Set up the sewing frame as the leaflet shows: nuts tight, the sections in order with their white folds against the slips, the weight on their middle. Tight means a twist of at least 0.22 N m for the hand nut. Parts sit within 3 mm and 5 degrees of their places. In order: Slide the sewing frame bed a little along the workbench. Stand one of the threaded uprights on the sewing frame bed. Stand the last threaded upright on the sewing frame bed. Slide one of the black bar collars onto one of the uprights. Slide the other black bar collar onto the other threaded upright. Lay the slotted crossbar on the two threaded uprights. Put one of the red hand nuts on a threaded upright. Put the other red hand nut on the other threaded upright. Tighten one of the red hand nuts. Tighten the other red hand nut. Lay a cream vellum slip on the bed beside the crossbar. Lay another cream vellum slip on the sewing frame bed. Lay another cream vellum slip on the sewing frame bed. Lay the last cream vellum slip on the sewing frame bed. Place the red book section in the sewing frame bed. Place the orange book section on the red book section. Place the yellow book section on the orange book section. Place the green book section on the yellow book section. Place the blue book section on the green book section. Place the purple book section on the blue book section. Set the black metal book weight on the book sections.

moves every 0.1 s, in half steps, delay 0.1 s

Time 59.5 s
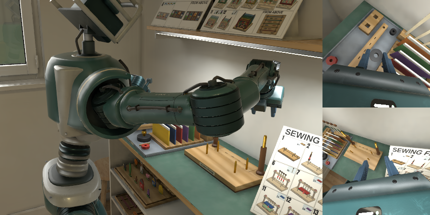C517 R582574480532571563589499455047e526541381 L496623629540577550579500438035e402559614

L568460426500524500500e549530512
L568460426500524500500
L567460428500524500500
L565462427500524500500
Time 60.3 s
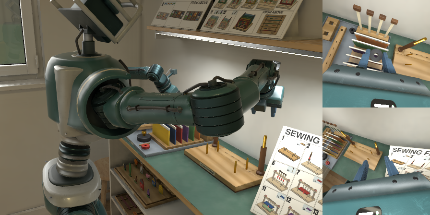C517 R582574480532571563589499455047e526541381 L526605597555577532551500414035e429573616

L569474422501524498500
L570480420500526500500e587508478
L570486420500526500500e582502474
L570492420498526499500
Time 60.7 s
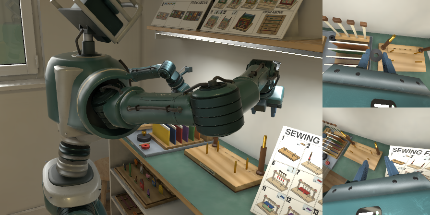C517 R582574480532571563589499455047e526541381 L541600579560577522533500406035e448576613

L569498419498526499500
L569504419498526499500
L571504419501526498500
L570504420501528498500
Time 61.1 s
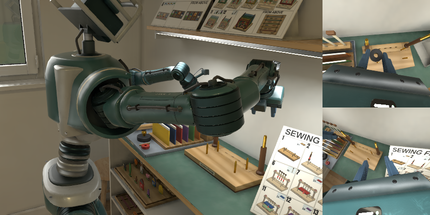C517 R582574480532571563589499455047e526541381 L557600562564577509514500401035e465578605

L569504419498528499500e563496453
L567504421498526499500
L569504419500526500500
L569506419500526500500
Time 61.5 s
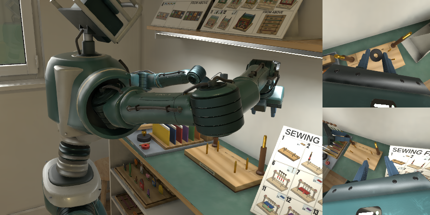C517 R582574480532571563589499455047e526541381 L572601544564577496493500400035e479578594

L569506419500526497500
L569506419500526497500
L567506421498526499500
L564506425498524499500
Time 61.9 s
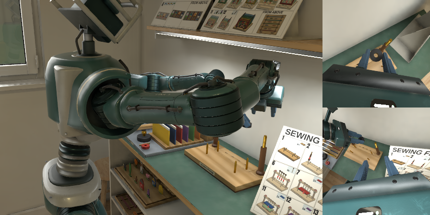C517 R582574480532571563589499455047e526541381 L588602526562577483474500404035e492577580

L557504435500520497500
L541502453501516498500
L523500472500510500500
L510500490
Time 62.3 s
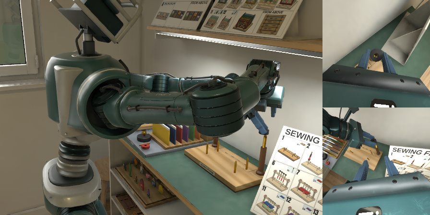C517 R582574480532571563589499455047e526541381 L598603514559577475460500408035e500574563

L504500498
hold
hold
L500502503
L501502506501498498500
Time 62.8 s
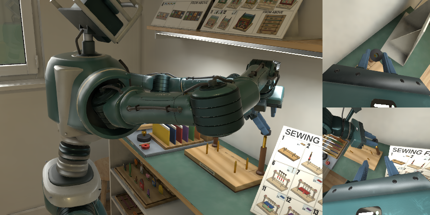C517 R582574480532571563589499455047e526541381 L599603513559576474459500409035e501573561

L502502504
L502502501
L500506500
L499510502e499500504
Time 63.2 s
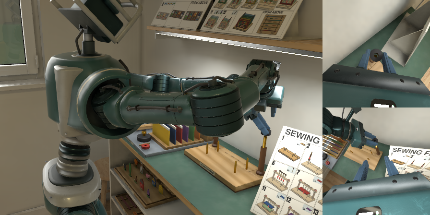C517 R582574480532571563589499455047e526541381 L600604513560576475460501408035e501574561

L499514502e499500504
L500518500
L500530500
L500540500
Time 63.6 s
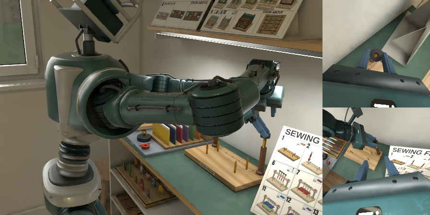C517 R582574480532571563589499455047e526541381 L600607513560576475460501408035e500574562

L502540501
L500538500
L500528500
L499516502
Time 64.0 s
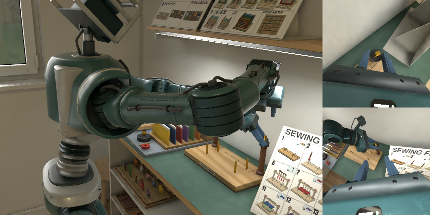C517 R582574480532571563589499455047e526541381 L600616514560576475460501408035e500578561

L499508502
L500502500
hold
hold
L500502500500500500515
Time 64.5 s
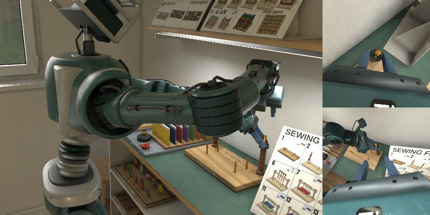C517 R582574480532571563589499455047e526541381 L600617514560576475460501408035e499580561

hold
hold
hold
L500494500
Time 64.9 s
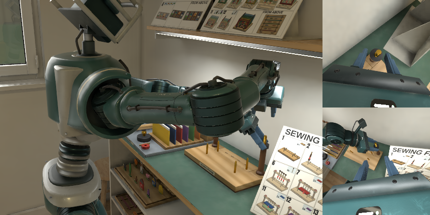C517 R582574480532571563589499455047e526541381 L600617514560576475460501408050e499580561

L500488500
L500484500
L500484500
L496482505500500500494
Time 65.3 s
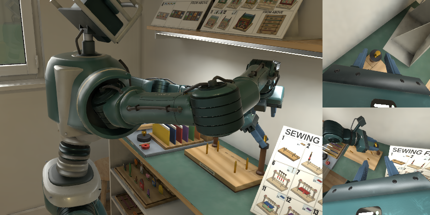C517 R582574480532571563589499455047e526541381 L600615514560576475460501408050e499579561

L490482510
L480484530
L472486557
L467488580499498502500e465502576
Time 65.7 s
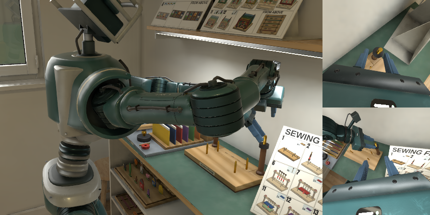C517 R582574480532571563589499455047e526541381 L596611518560576475460501408044e498578566

L463486592499496502500
L461484598
L461482598500498500500
L461482595
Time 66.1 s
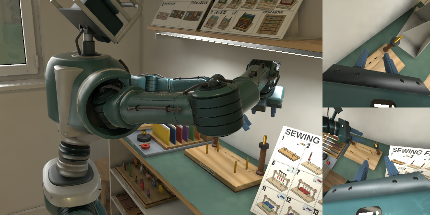C517 R582574480532571563589499455047e526541381 L588608539560576476462500407044e489579582

L461482595500496500500
L461482595
L459484597500498503500e447486553
L458488596500496503500
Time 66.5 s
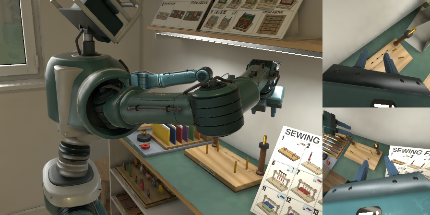C517 R582574480532571563589499455047e526541381 L579604560561576477464500407044e478579596

L453492595
L449500591500498500500
L444508588500496500500
L439518581
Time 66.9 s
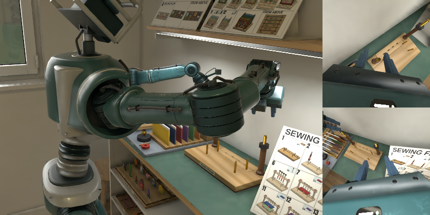C517 R582574480532571563589499455047e526541381 L568602580561576479467500406044e464577606

L433526575500498500500
L430534570500498500500
L427540567499496502500e416494525
L429540567
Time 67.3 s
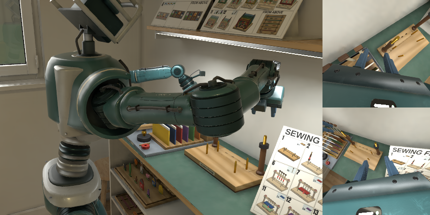C517 R582574480532571563589499455047e526541381 L552609596562576480469500405044e447579613

L433536575502498501500
L439528581502498501500
L444520588500498500500
L449512594500496500500
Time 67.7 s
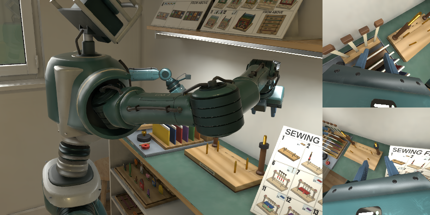C517 R582574480532571563589499455047e526541381 L538616613562577481471500404044e431576616

L455508599
L463512599500498500500
L469524597500498500500
L478546589500496503500
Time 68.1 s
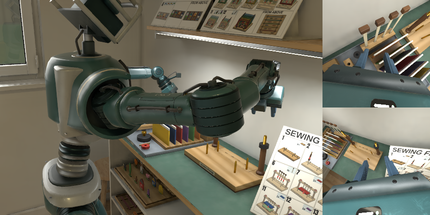C517 R582574480532571563589499455047e526541381 L528619635562576482473500404044e424575616

L491566578
L503580562500496500500e550530490
L513582545
L518568529
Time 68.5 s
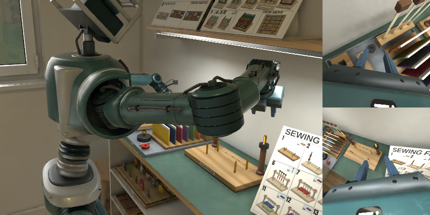C517 R582574480532571563589499455047e526541381 L527633650562577483475499403044e432580614

L519546512
L514524501
L508508499502498501500
L503502500
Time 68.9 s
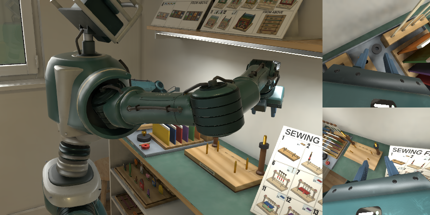C517 R582574480532571563589499455047e526541381 L530642653562577484475499403044e441585612

hold
hold
L507506498
L514514495
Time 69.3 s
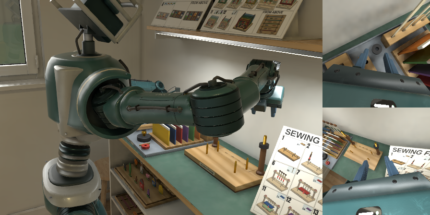C517 R582574480532571563589499455047e526541381 L530642653562577484476500403044e442585611

L522526494
L526534492
L523528492503500500500
L516520495
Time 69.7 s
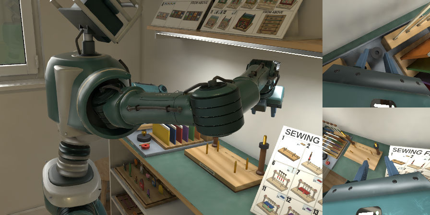C517 R582574480532571563589499455047e526541381 L535648651562577484476500403044e448587609

L508510499
hold
hold
L500500500500500500460
L500500500500500500460
